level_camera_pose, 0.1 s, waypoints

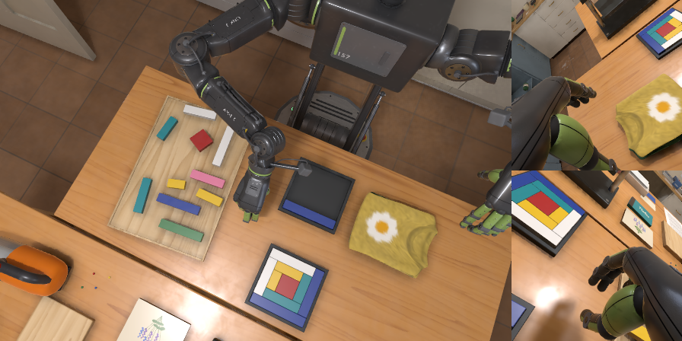R -5 938 154, 0 100 -7, -38 -7 -92, 33, tips 15 23 124, 24 71 125, 6 71 125, -10 40 66, -21 39 59. L 456 723 132, 0 100 0, 41 0 91, 96, tips 15 12 123, 21 -106 124, 4 -106 125, -13 -107 122, -28 -104 102. Base. Camera 1014, -1 96 26, 100 1 0
R499734288500600493462493408033t500500500i500500500m500500500r500500500l500500500 L614681283500600500541500591096t500500500i500500500m500500500r500500500l500500500 B500500500

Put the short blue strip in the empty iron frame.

R479734290499600490459491409034t500500501l500500499
